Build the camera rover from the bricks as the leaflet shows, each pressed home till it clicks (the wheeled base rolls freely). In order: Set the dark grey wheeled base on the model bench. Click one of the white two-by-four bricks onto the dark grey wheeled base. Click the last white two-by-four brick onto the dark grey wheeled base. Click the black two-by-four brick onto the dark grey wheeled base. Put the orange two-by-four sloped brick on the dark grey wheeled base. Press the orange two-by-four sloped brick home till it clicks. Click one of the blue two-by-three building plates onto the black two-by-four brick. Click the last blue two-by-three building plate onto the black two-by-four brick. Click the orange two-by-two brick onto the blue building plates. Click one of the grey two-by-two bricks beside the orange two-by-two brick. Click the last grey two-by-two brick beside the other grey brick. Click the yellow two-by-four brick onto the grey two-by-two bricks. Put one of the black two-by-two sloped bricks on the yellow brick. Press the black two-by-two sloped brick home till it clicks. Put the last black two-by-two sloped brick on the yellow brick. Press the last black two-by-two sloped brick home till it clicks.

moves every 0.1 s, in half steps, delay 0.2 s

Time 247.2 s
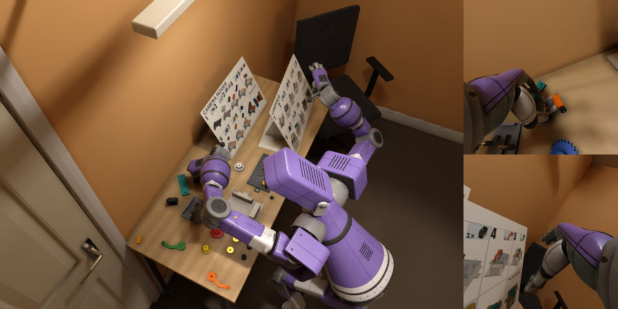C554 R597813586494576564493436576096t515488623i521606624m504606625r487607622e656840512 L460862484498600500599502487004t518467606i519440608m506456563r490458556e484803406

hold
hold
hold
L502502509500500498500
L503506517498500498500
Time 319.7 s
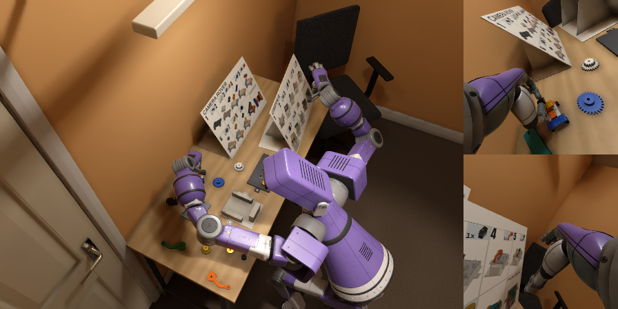C554 R597813586494577564493436576096t515488623i521606624m504606625r487607622e656840512 L461855488504600506482507402004t518467606i518440608m506455562r490457556e478813394

hold
Lt499495498
hold
hold
Re503494495 L508508500e500496498
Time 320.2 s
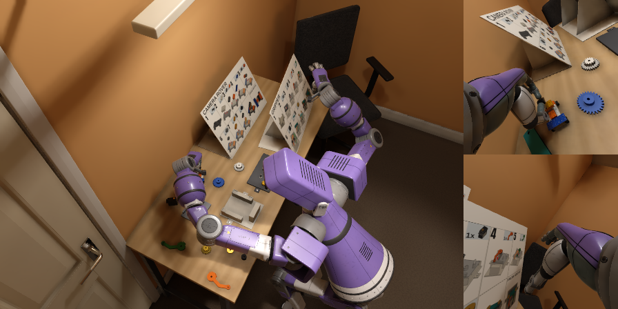C554 R597813586494577564493436576096t515488623i521606624m504606625r487607622e656840512 L461855488504600506482507402004t518467606i518440608m506455562r490457556e478813394

L514514501500502498500e500500498
L512516501
L504522499
L500512500
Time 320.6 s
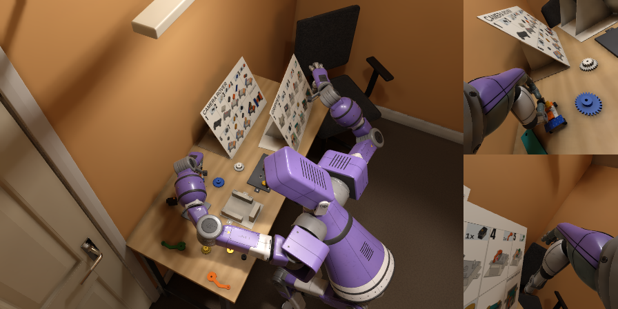C554 R598813586494577564493436576096t515488623i521606624m504606625r487607622e656839511 L463857488504600506481507402004t517467606i518440608m506455562r490457556e478813393

L500508500
L500504500
hold
hold
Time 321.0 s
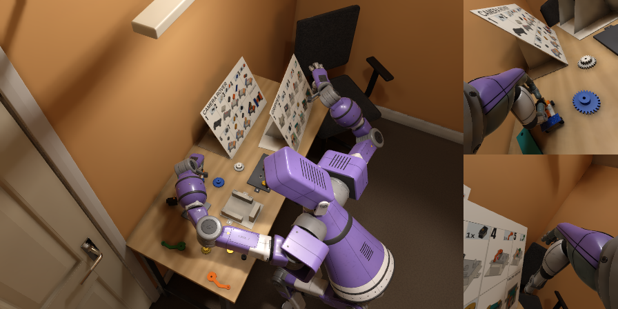C554 R597813586494577564493436576096t515488623i521606624m504606625r487607622e656839511 L463860488504600506481507402004t517467606i518440608m506455562r490457556e478815393

hold
hold
L500500502500494500500
L498502502500488500500
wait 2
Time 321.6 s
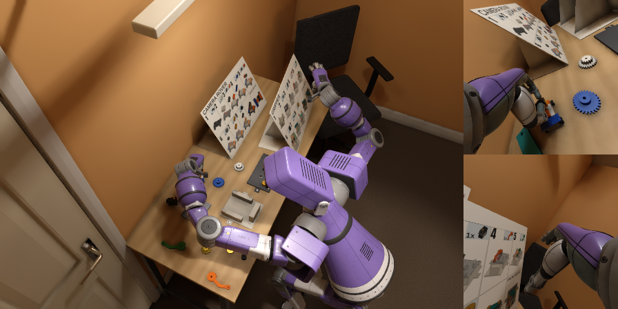C554 R597813586494577564493436576096t515488623i521606624m504606625r487607622e656839512 L463860489504600506483507402004t517467606i518440608m506455562r490457556e478814393

L500502502
L500504502
L500504500
hold
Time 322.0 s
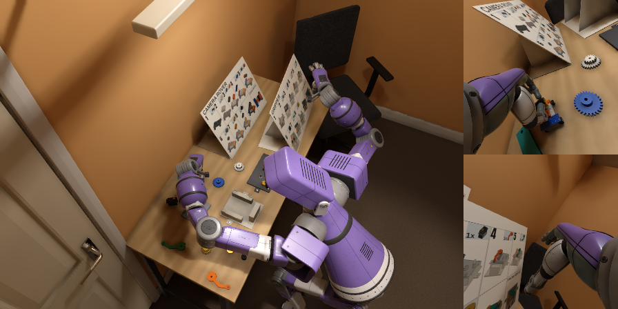C554 R597813586494577564493436576096t515488623i521606624m504606625r487607622e656839512 L462860489504600507487507401004t517467606i518440608m506455562r490457556e478814392

hold
hold
hold
Lt500498499i501504498
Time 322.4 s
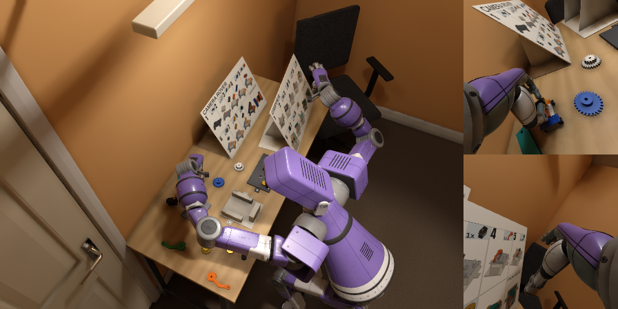C554 R598813586494577564493436576096t515488623i521606624m504606625r487607622e656839512 L462860489504600507487507401004t517467606i518440608m506455562r490457556e478814392

L500502500t501500500i500501500
Lt500501500i500499500
Lt500502500i500498500
Lt500503500i500497500
